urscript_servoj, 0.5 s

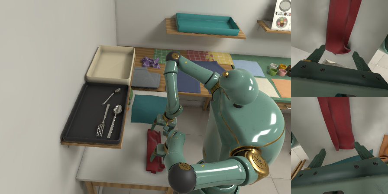R joints 124 25 -125 131 -128 73 -3, 415 -108 63, 26 -1 -97, 97 1 26, 92. L joints 120 23 -121 129 94 -77 40, 414 90 61, 26 0 -97, -97 0 -26, 89. Torso joints 245. Base. Camera 519 647 1028, 0 -74 -68, -100 -5 5
servoj([2.1594, 0.4416, -2.1863, 2.2801, -2.2284, 1.2745, -0.0522]) # right
rq_move(43) # right
servoj([2.0971, 0.4036, -2.1177, 2.2448, 1.6485, -1.3401, 0.6974]) # left
rq_move(50) # left
set_torso([0.245])
set_base([0.000, 0.000, 0.0000])

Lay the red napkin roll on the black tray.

servoj([2.1143, 0.5155, -2.1775, 1.9988, -1.8242, 1.2417, -0.5387]) # right
rq_move(18) # right
servoj([2.0445, 0.4853, -2.0792, 1.9675, 2.0142, -1.3333, 0.2128]) # left
rq_move(19) # left
